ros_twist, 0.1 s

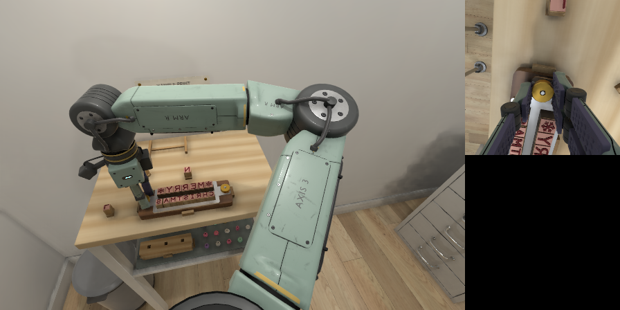R 582 143 43, 0 0 -100, 98 18 0, 24. Base. Camera 238 -16 473, 72 -14 -68, -19 -98 0

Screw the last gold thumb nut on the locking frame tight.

twist: {linear: {x: 0.000, y: 0.000, z: 0.000}, angular: {x: 0.02, y: 0.00, z: -0.80}}
gripper: {position: 0.022}
cmd_vel: {linear: {x: 0.000, y: 0.000}, angular: {z: 0.00}}
